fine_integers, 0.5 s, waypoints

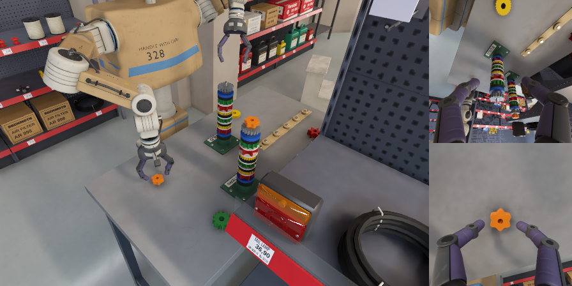R 375 -308 40, -1 0 -100, -42 -91 0, 55, tips 0 -36 146, 0 36 147. L 310 157 307, 29 -37 -88, 78 62 0, 74, tips 0 46 146, 0 -45 147. Base. Camera 987 -646 754, -53 55 -65, 71 70 1
37508,-30789,3996,-30684,6737,81,5515,0,-3605,14551,0,3570,14682,31041,15682,30667,11647,24224,-2921,7391,0,4562,14612,0,-4489,14701,0,0,0

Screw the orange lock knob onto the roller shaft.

37577,-30758,2269,-30676,6746,43,5564,0,-3625,14553,0,3597,14649,31034,15690,30665,11648,24224,-2920,7393,0,4572,14610,0,-4537,14680,-3,1,0
